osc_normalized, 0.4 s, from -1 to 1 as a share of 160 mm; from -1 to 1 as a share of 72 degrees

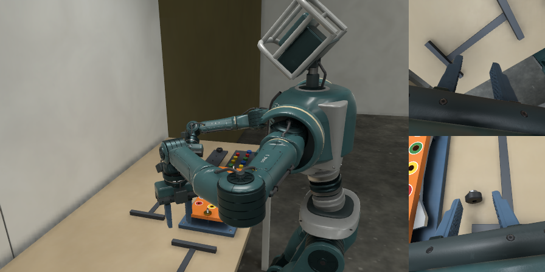R 546 -115 67, -21 72 -66, 96 29 1, 47. L 303 367 168, 0 0 -100, -68 -73 0, 44. Base. Camera -129 1049 699, 42 -84 -34, -90 -44 -4

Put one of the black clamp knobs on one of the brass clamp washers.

[0.001, -0.006, -0.127, 0.017, 0.006, 0.000, 0.14, 0.000, 0.000, 0.000, 0.000, 0.000, 0.000, 0.20, 0.000, 0.000, 0.000]
